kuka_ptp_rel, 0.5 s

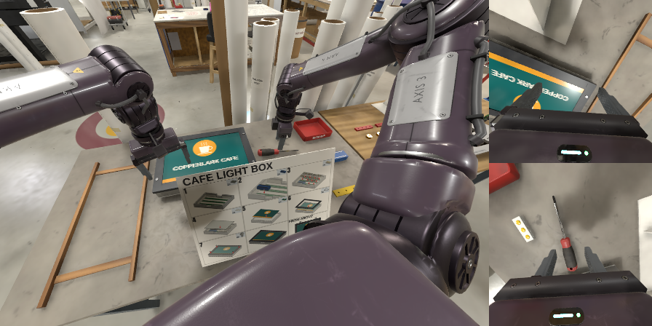R joints -41 134 8 92 -47 30 67, 485 -450 968, 0 0 -100, -84 54 0, 55. L joints 111 6 -104 77 -84 23 160, 512 -9 1058, 0 0 -100, 0 100 0, 110. Torso joints 755. Base. Head -32 50. Camera 121 -43 1461, 54 -34 -77, -53 -85 0

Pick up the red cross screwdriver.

R: PTP_REL {A1 -2.34, A2 1.55, A3 -1.15, A4 -1.52, A5 3.49, A6 0.58, A7 -9.00}
L: PTP_REL {A1 0.01, A2 0.02, A3 0.02, A4 0.06, A5 0.00, A6 -0.01, A7 0.04}
